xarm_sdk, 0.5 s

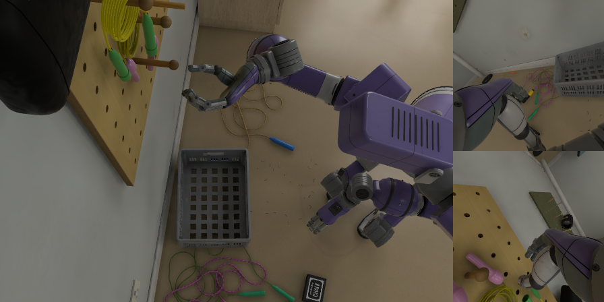R 542 -417 1159, 67 -67 32, 74 63 -23, 39, tips 15 20 125, 21 74 126, 4 74 125, -12 75 122. L 286 -54 406, 0 0 -100, -100 0 0, 96, tips 15 12 123, 21 -106 124, 4 -106 125, -13 -107 122. Camera 786 -4 2034, -22 -26 -94, -78 62 1
right.set_servo_cartesian([541.9, -417.2, 1159.5, -35.8, 66.6, -83.2])
right.set_gripper_position(346)
right.move_thumb(14.9, 19.9, 124.7)
right.move_index(21.0, 73.6, 125.6)
right.move_middle(4.0, 74.2, 125.0)
right.move_ring(-12.4, 75.1, 121.8)
left.set_servo_cartesian([285.7, -54.2, 406.3, -180.0, 0.0, -90.0])
left.set_gripper_position(850)
left.move_thumb(15.1, 12.0, 123.1)
left.move_index(21.1, -105.6, 124.2)
left.move_middle(4.0, -106.2, 125.3)
left.move_ring(-12.6, -106.9, 121.5)

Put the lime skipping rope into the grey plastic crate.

right.set_servo_cartesian([534.0, -429.5, 1227.7, -34.3, 57.4, -74.9])
right.set_gripper_position(347)
right.move_thumb(15.0, 19.7, 124.7)
right.move_index(21.0, 73.8, 125.6)
right.move_middle(4.1, 73.7, 125.1)
right.move_ring(-12.5, 75.5, 121.7)
left.set_servo_cartesian([285.8, -54.2, 406.4, -180.0, 0.0, -90.0])
